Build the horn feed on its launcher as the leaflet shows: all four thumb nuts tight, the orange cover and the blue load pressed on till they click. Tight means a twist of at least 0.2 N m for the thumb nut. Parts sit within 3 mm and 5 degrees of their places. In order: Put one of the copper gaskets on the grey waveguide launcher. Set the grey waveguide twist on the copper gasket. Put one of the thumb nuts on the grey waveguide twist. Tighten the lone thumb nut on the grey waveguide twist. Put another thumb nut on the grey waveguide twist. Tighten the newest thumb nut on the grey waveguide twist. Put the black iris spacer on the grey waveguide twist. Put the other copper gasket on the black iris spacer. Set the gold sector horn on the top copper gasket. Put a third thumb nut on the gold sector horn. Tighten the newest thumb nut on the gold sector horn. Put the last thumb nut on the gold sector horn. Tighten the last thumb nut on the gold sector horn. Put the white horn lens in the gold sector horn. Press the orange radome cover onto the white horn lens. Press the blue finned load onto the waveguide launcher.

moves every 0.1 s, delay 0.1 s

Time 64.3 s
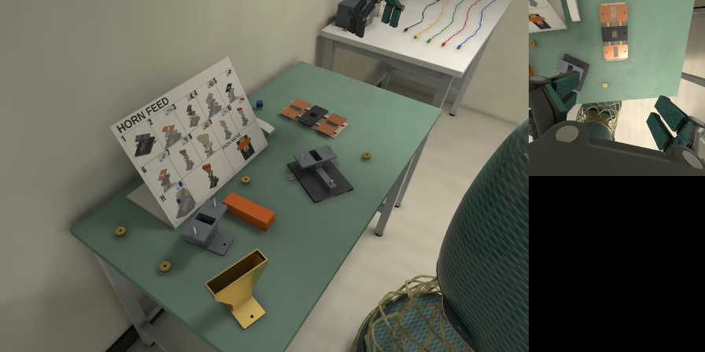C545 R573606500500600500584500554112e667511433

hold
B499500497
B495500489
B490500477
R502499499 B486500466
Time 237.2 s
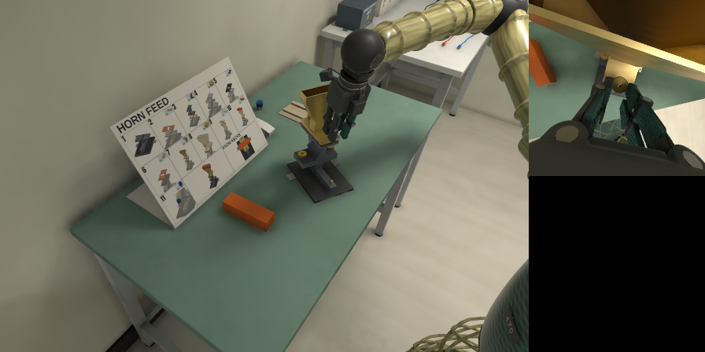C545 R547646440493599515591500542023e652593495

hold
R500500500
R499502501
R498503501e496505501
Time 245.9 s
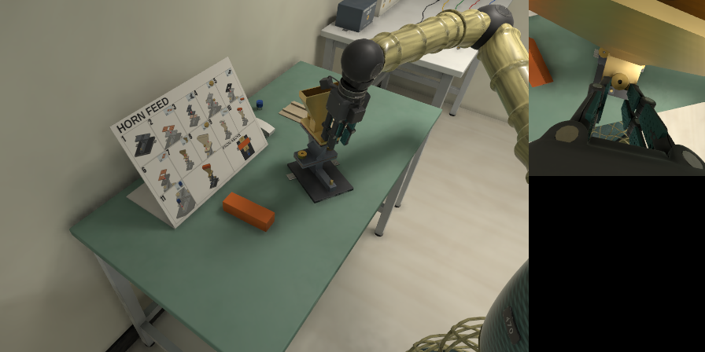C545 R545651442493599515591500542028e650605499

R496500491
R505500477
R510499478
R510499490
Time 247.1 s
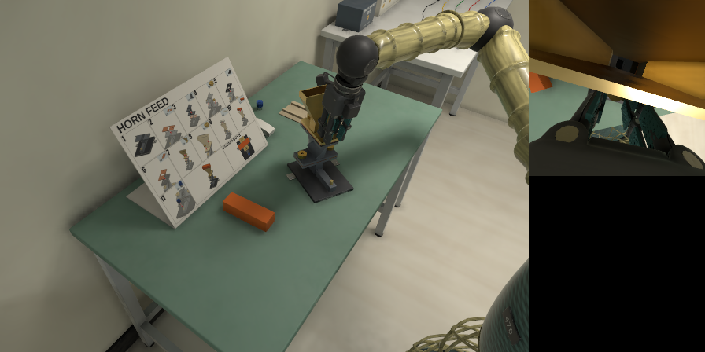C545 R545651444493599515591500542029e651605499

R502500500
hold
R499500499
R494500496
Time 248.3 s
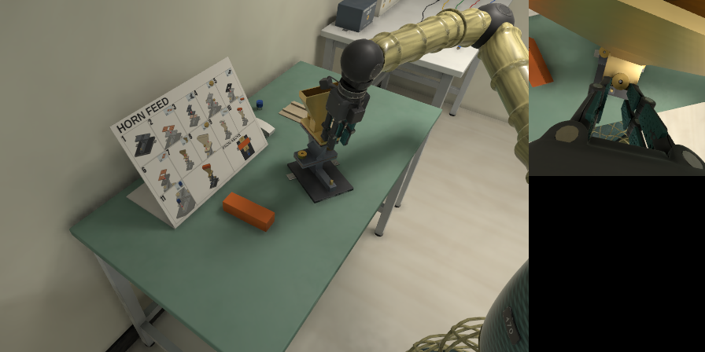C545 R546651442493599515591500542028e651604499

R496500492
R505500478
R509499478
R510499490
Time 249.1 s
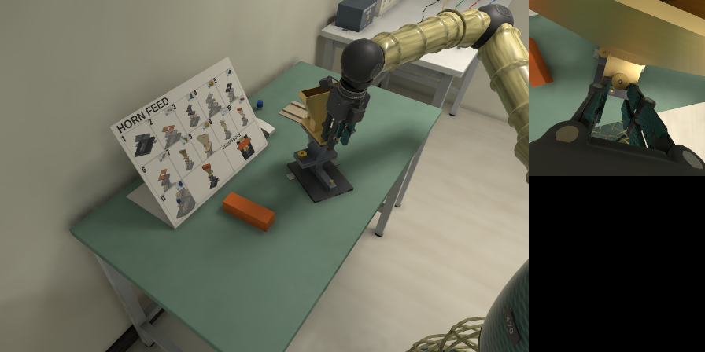C545 R546651442493599515591500542028e650604499

R496500492
R505500478
R510499478
R510498490
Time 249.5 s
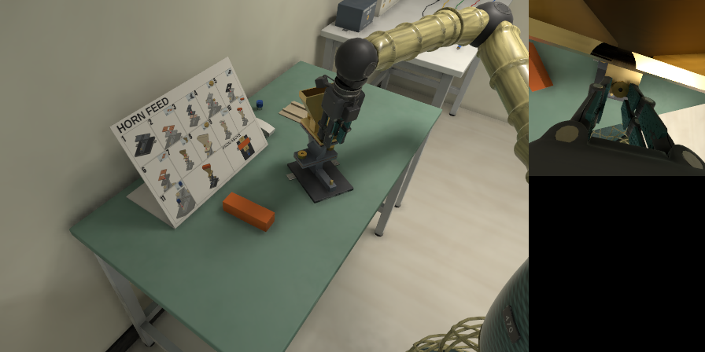C545 R546652439494599516591499541028e649601498

R505499506
R496501521
R489501521
R487501513
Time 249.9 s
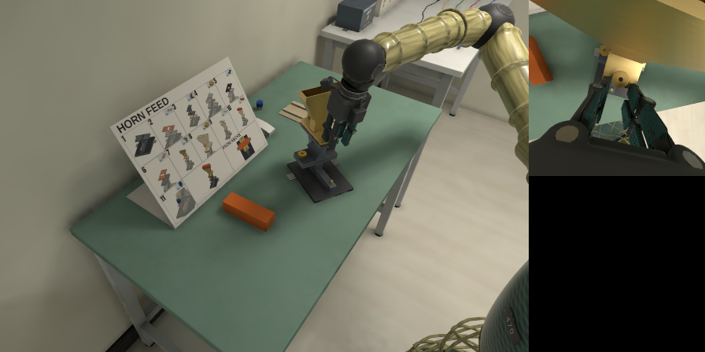C545 R546651441493599515590500543028e651604499

R495501495
R505499478e493493498
R510498476
R511498487
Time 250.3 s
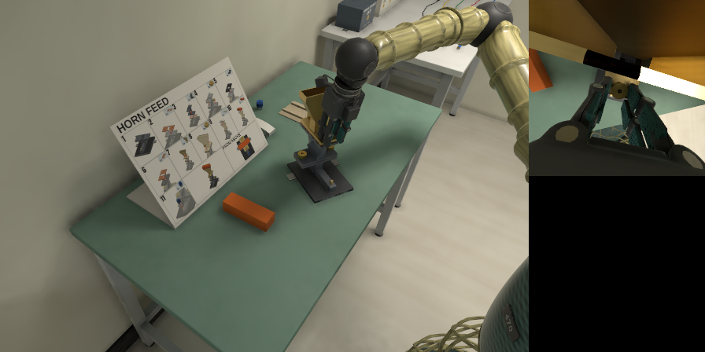C545 R546652440493599515591500542028e649601498

R505499505
R496500521
R494501520500489500500
R499501507500472500500
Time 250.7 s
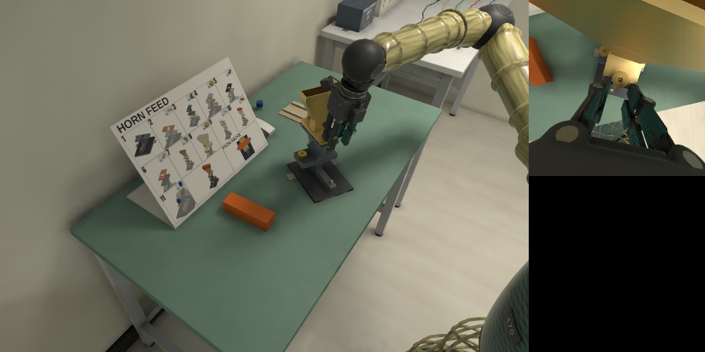C545 R546651442492599515590500544028e651605499

R505499495500472500500
R504498495501486500486
R500499497
hold
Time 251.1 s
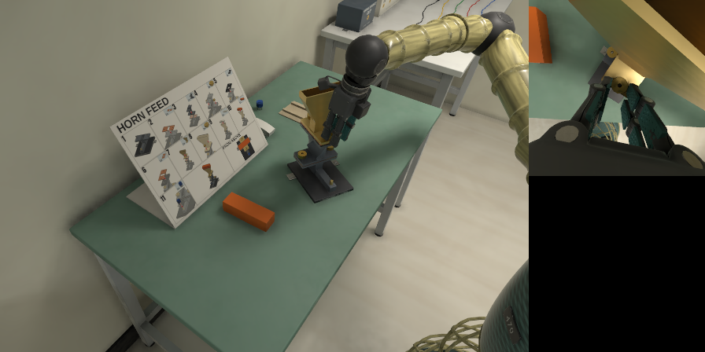C545 R547651442488598513573500569024e654608500

hold
hold
hold
R499500499500507500500
R498500498500513500500
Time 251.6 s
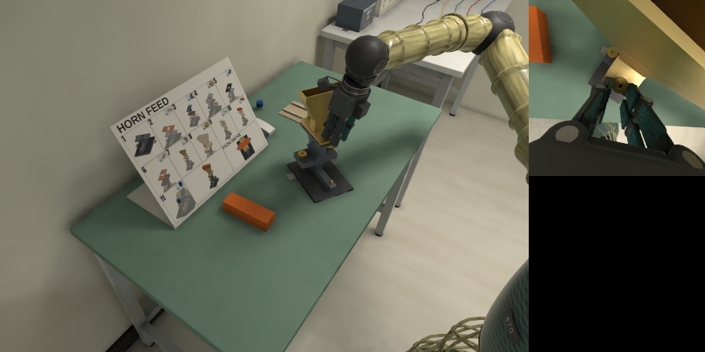C545 R547651442488598513574500567023e653607499

R498500498500510500500
hold
hold
R500500499500501500515
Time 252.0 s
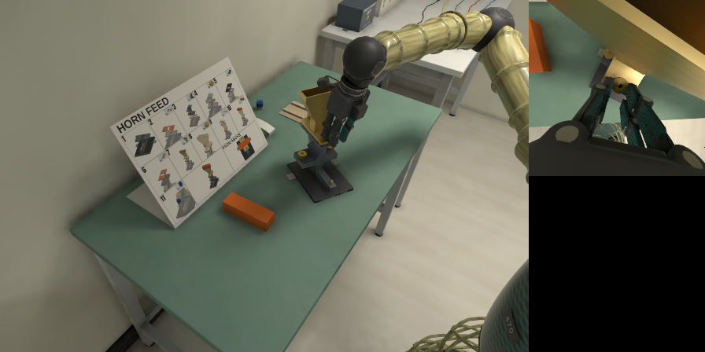C545 R547651441490598514581500559023e652606499

R500500499500501500511
hold
R500499499
hold
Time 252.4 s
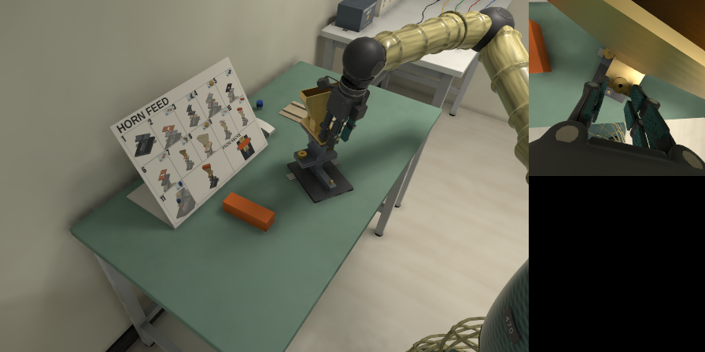C545 R547651441490598514581500558038e652605499

hold
R500499500500500500506
hold
hold
R500500499
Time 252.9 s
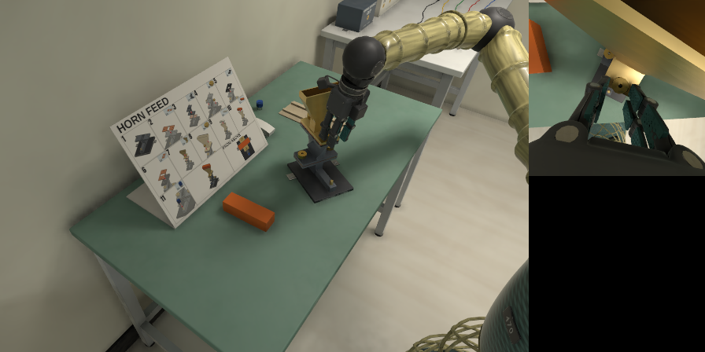C545 R547651441490598514581500558034e652605499

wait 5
R500483499
R500465499e497490497
R500450499e499483496
R500442500e497475493
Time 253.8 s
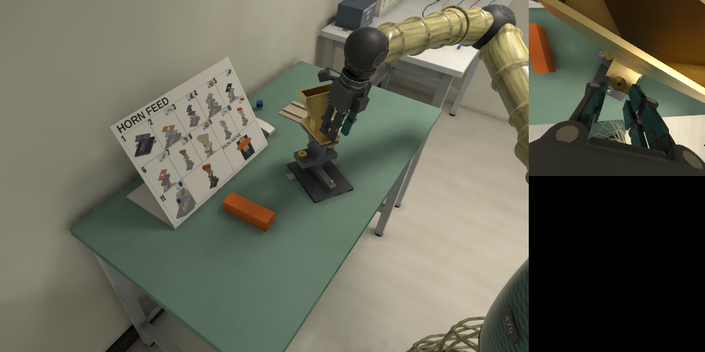C545 R547641441490598514581500558034e652601498

R498436502500499499500
R494439507499499499505
R483452521499497499500
R473468535498495498500
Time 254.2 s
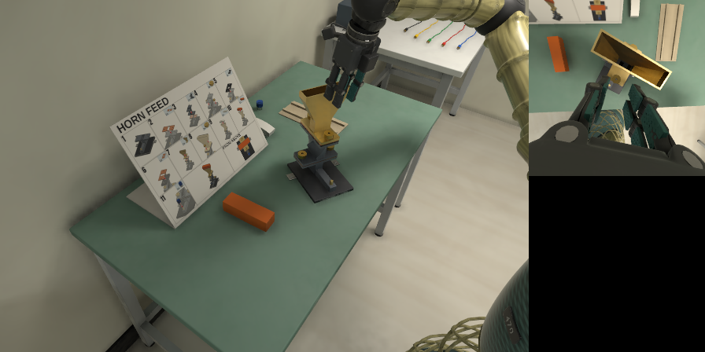C545 R545615444490599513580500560040e650589494

R466490544497493498500e486496498
R463508548498493498500e484503500
R463519550498493498500e483504500
R462521549498493498500e481502499
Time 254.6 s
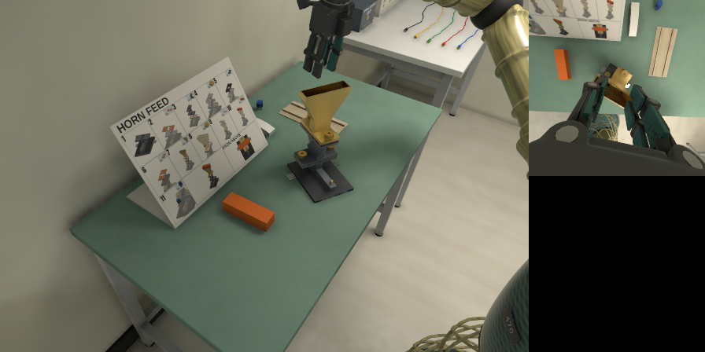C545 R530612463493599508574500567039e643588493

R463521548499493498505
R463522548499493498504
R463522548499493499500
R463524547499493499500e468501495
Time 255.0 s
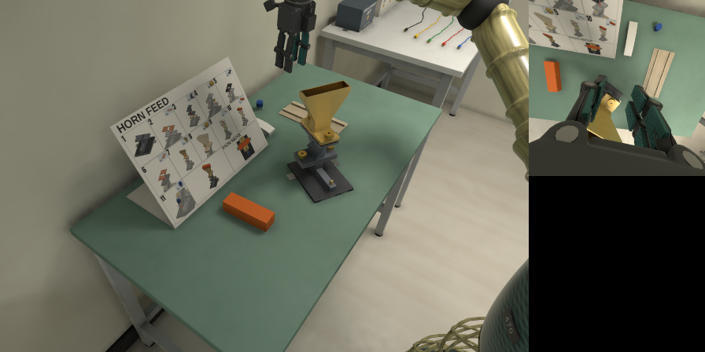C545 R514621484497600503567500575043e632587491

R465530544499493498500
R468539540499494498500
R476548532500495499500
R483556523500496500506e483519502
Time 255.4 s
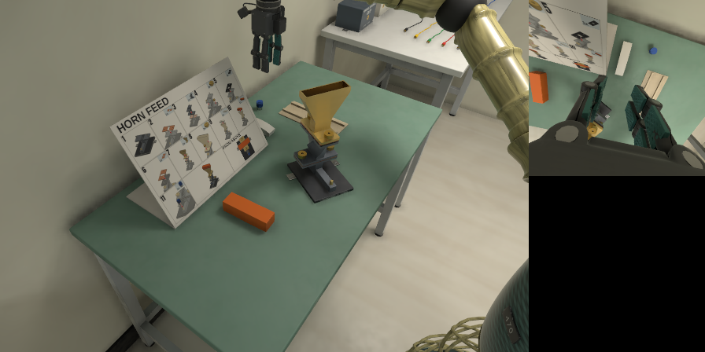C545 R500635502500600500559500581043e618589489

R490562513e491524506
R495564506501500501497e497523507
R500562502e500520507
R501556500e500519506
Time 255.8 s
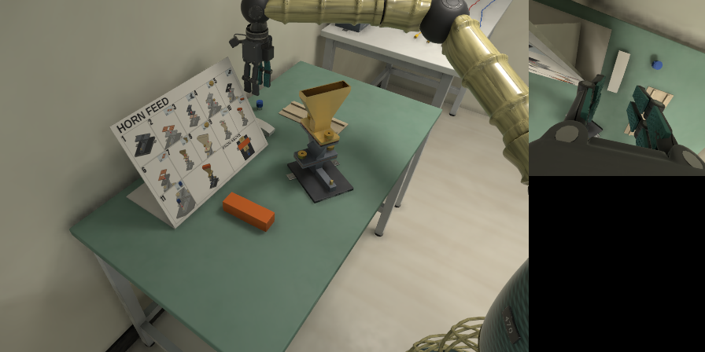C545 R496661507501600499557500582046e615598491

R501545499e499516505
R501533499
R501517499
hold
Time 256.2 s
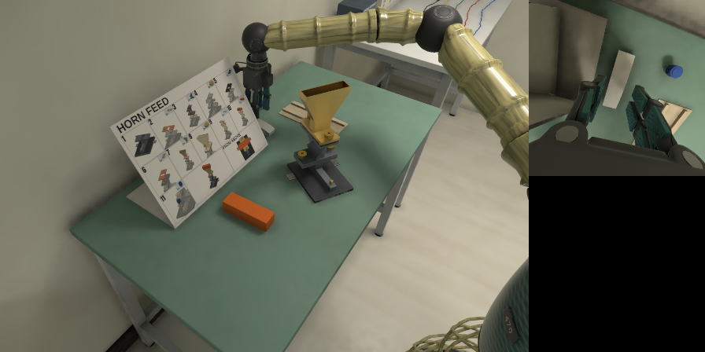C545 R496678507500600500557500582046e614603492

hold
hold
hold
hold
R500500499
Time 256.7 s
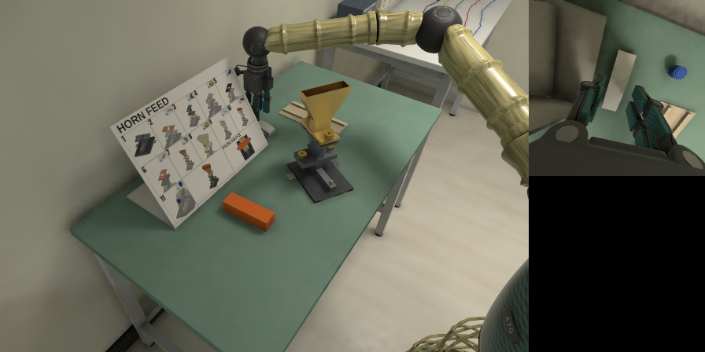C545 R496679507500600500557500582046e614603492

R500503499
R499510500
R498515501
R499518501
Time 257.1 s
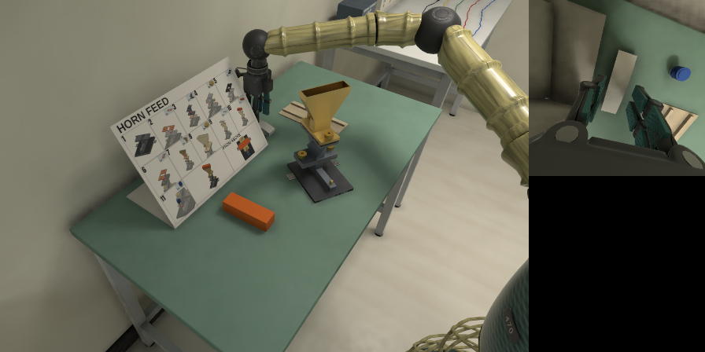C545 R496683507500600500557500582046e613604492

R500515500
R500511499
R500506499
R500502499
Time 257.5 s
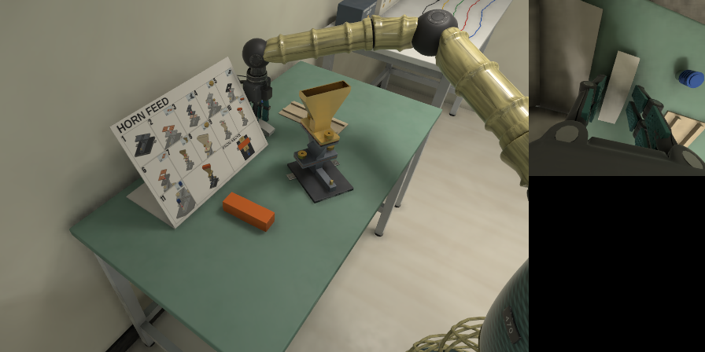C545 R496688507500600500557500582046e612605492

hold
R500499499500500500476
hold
hold
hold
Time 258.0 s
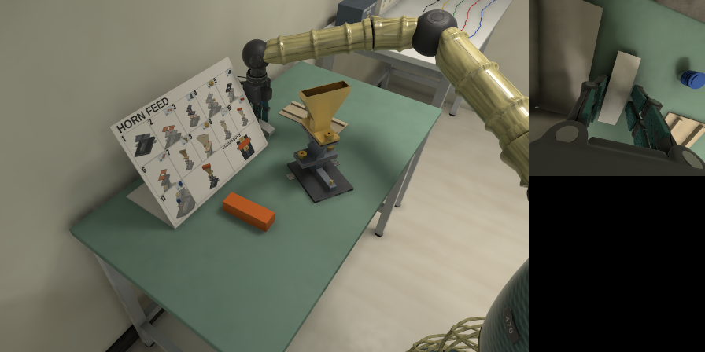C545 R496688507500600500557500582033e612605492

hold
hold
R500483499e502497500
R500466499e504493500
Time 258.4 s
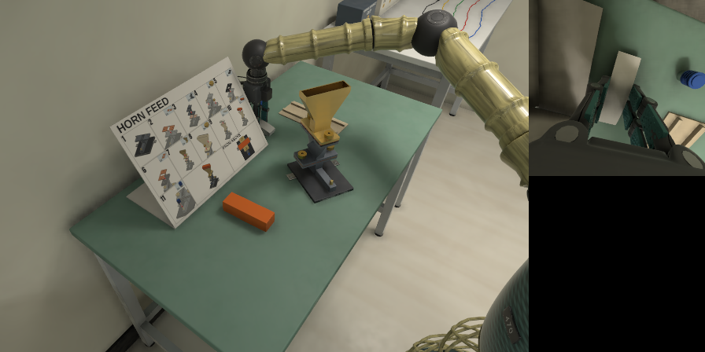C545 R496686507500600500557500582033e613605492

R501449499e505486498
R503441498500499500500e506482497
R507437496500497499500e509482497
R513438494500494499500e513484499
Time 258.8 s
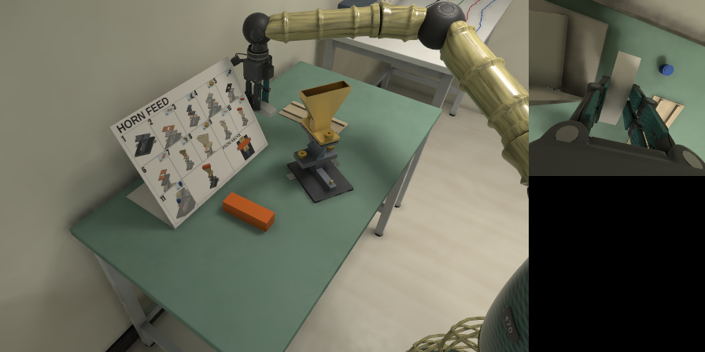C545 R497663507500600500555500583033e616598491

R521442492500490500500e521487502
R529446491500486500500e527491504
R536451488500482499500e532496506
R540454483500479499500e534500507
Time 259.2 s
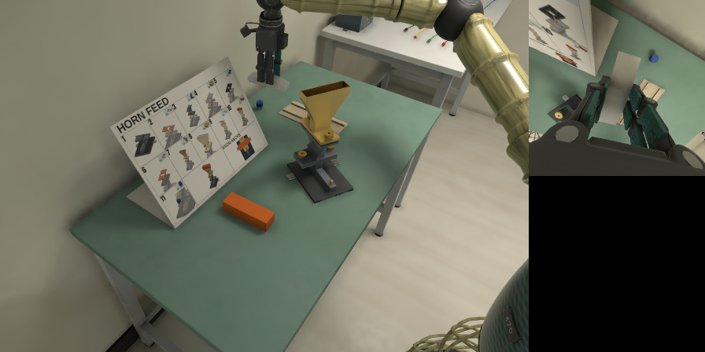C545 R509639503499600500538500592033e628595493

R540457475500476499500e532502506
R537461468500474499500e526502504
R529466459500472499500e518500502
R522470451500471498500e510497500
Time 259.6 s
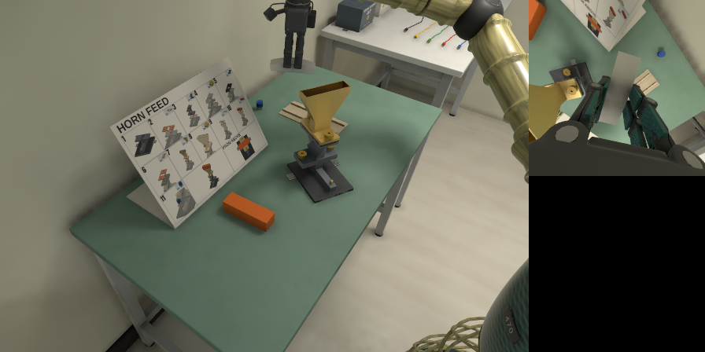C545 R524623491499600500501500600033e640596496

R515476448500472498500
R509481449499475499500
R505486457499480499500
R503490469499485500500
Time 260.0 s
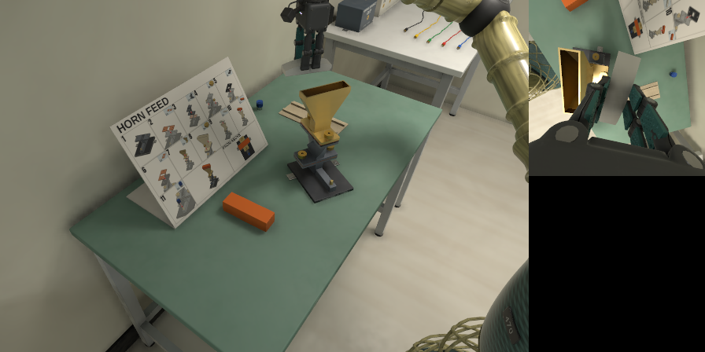C545 R529614470500600501465499594033e641592494

R501495483499492500500
hold
hold
hold
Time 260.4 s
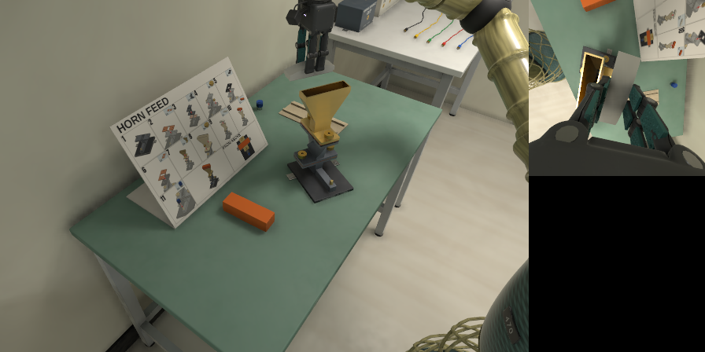C545 R529613466500600500459500591033e641591494

hold
R507500491
R515501483500500501500
R522501477
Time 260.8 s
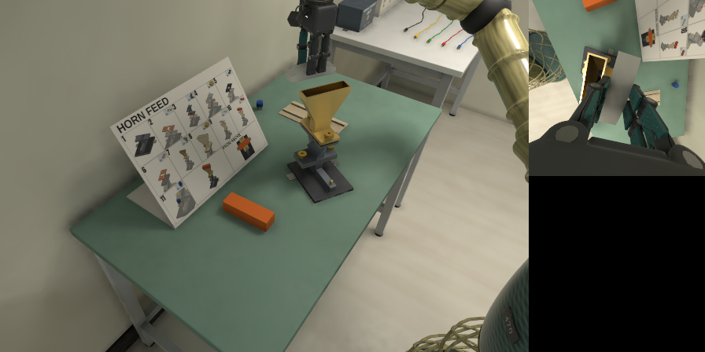C545 R532614463499600500459500591033e643592495

R523502475500500501500
R516505482500499501500
R508506491
R502504497
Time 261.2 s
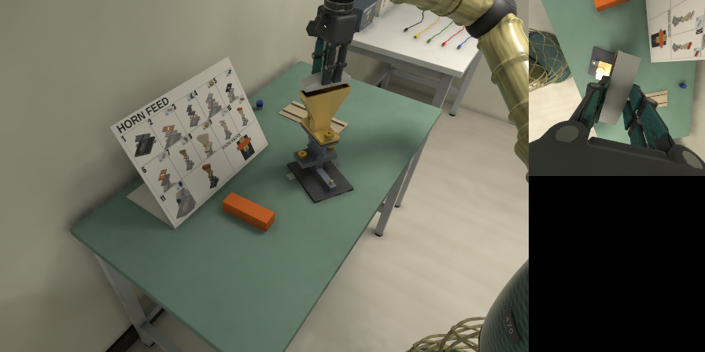C545 R539616456498600501458499591033e647596496

hold
hold
hold
R500500499
R500502499
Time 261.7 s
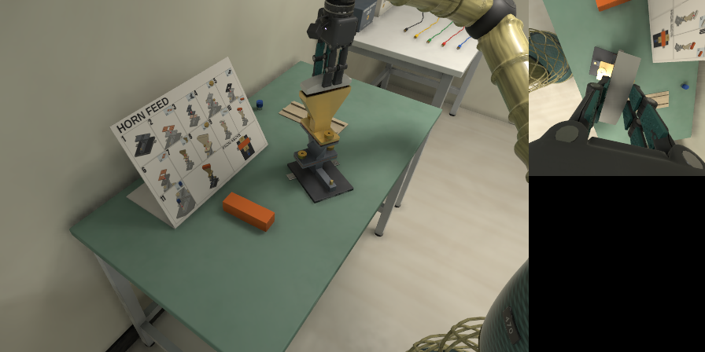C545 R539616456498600500458499591033e647596496

R500504499
R501505499
R500505500e500506502
R500505499
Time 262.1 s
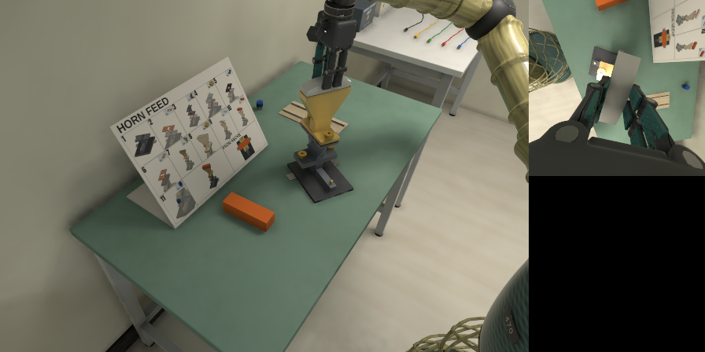C545 R539618456498600500458499591033e647597497

R500506499
R500499499
hold
hold
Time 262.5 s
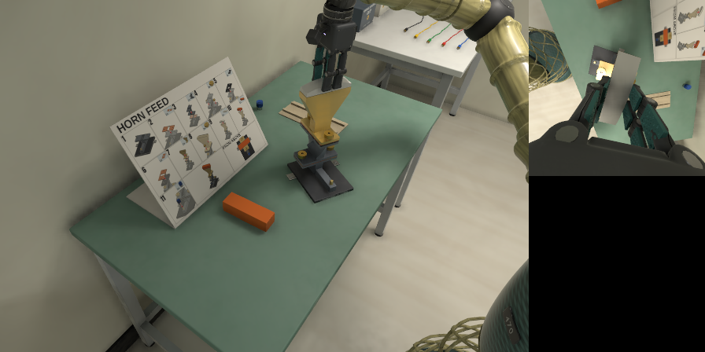C545 R539619456498600500458499591033e647598497

hold
hold
hold
R500500499500500500515
R500500499500500500509
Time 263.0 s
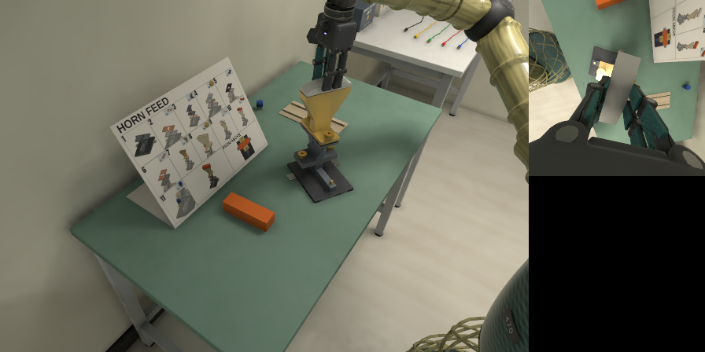C545 R539619456498600500458499591033e647598497

hold
hold
hold
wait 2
Re503493498
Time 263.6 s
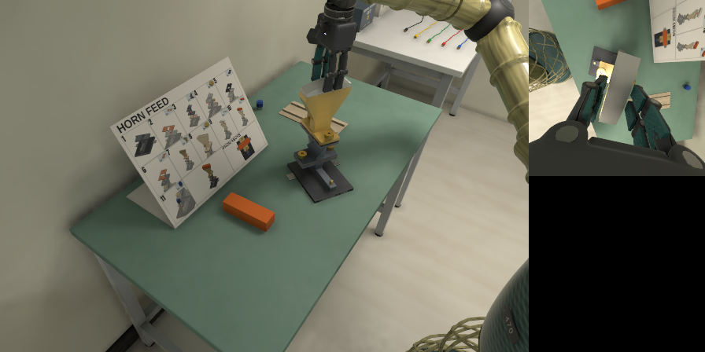C545 R539619456498600500458499591042e647598497

Re506487496
Re506484495
Re506484495
Re507483494
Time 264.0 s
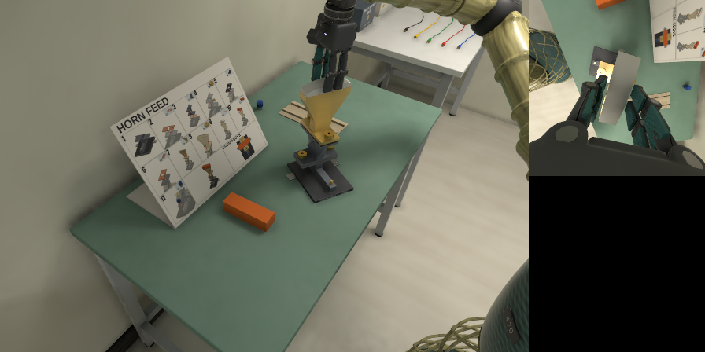C545 R539619455498600500458499591042e650592495

Re507483493
Re507482493
Re507480492
Re507479491
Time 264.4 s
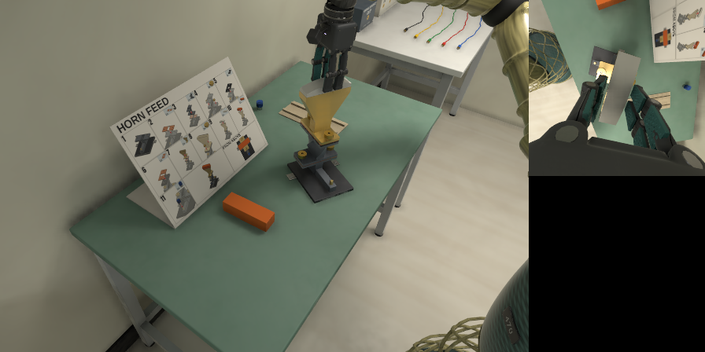C545 R539619456498600500458499591042e653584492

Re506483492
hold
hold
hold
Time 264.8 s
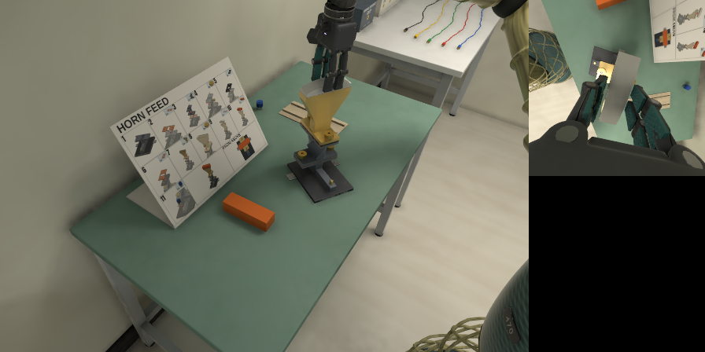C545 R539619456498600500458499591042e654579490

R496485498500502500500e494500500
R490471496500504500503e485496498
R473472492500510500500e473478489
R456482487500517499505e462463478
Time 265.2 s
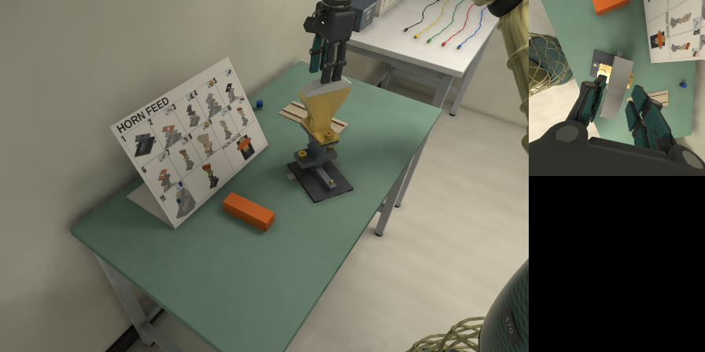C545 R534610454498600500465499594045e648575488

R447499483500521499500e455462474
R446515481500522500500e454471475
R450526478500522501500e455478477
R456532475500522501505e457485479
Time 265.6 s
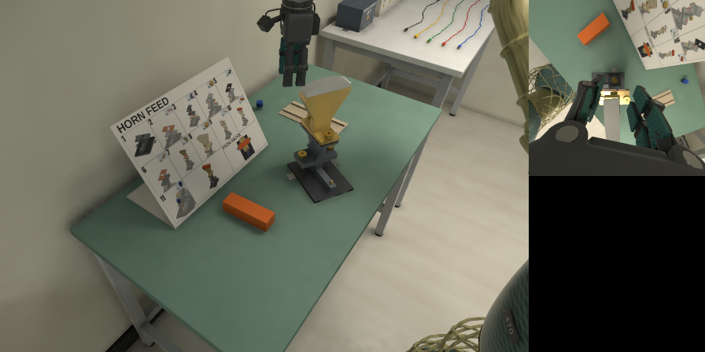C545 R512615446500600500496500600049e628562476

R463537469500521500500e461489481
R471540464500520500500e465492482
R479543462500518501500e469494483
R484545461500517501504e471496484
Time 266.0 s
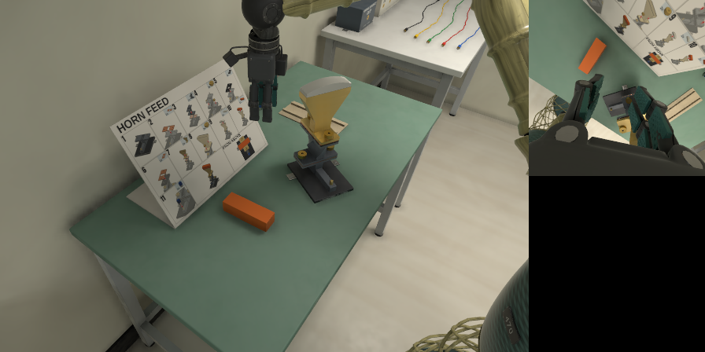C545 R498632432501600501526499597054e612557468

R486546462500516501500e471498485
R488548464499514501500e470500485
R490552469499512501500e471503486
R492554474499510501500e471507488
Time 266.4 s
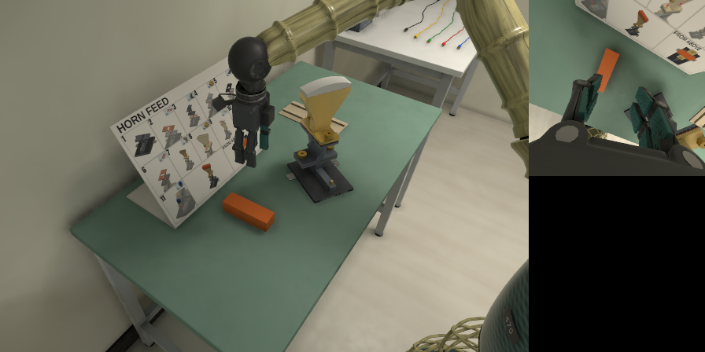C545 R493652417500600501545499589058e598557461

R494554482499508501500e473511492
R497551488500505500505e477513496
R499542494
R499530497499501501500
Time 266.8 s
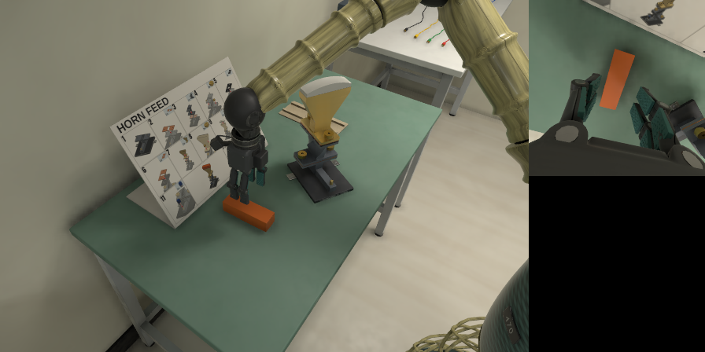C545 R491674411501600501552499585063e588562457

R500515499499501501497
R501505499
hold
hold
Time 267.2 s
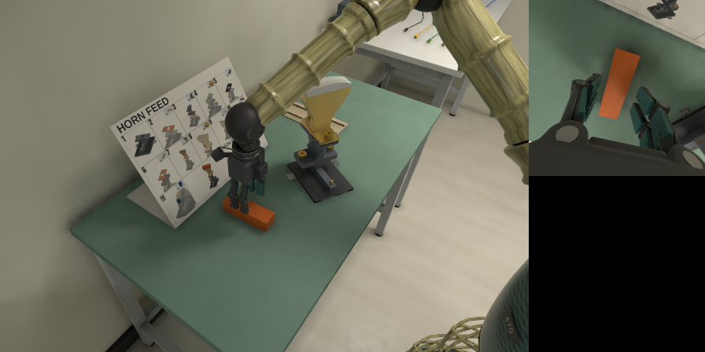C545 R491678410500600500553500585060e587563457

hold
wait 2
R501507500
R501516500
R501521500e492509501
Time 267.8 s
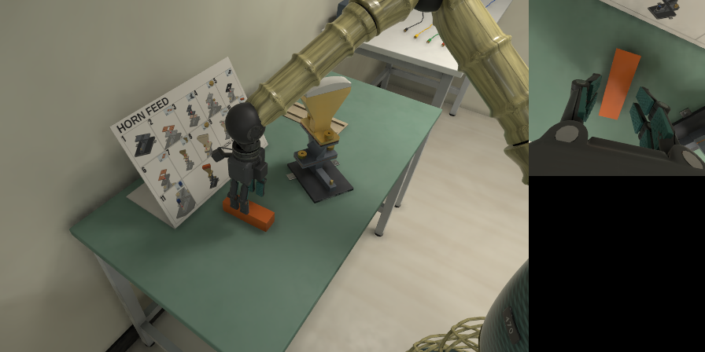C545 R491680411500600500553500585060e585564457

R500520500e492510502
R500516500
R500510500
R501505500
